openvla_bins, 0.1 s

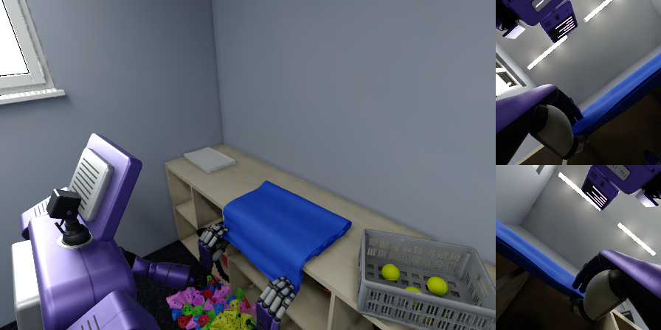R 180 567 1330, 69 -65 32, -36 -69 -63, 26, tips 27 60 214, 37 110 217, 7 114 218, -22 114 213, -48 118 191. L -124 410 1679, 68 -66 32, 37 68 63, 37, tips 27 -53 216, 37 -116 218, 7 -117 218, -22 -116 213, -49 -119 191. Camera 1757, -4 -90 -43

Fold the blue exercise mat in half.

128 128 128 128 128 128 34 128 126 129 128 128 128 128 128 128 128 127 128 128 127 128 128 128 128 128 128 128 27 128 128 128 128 128 128 128 128 128 128 130 128 128 130 128
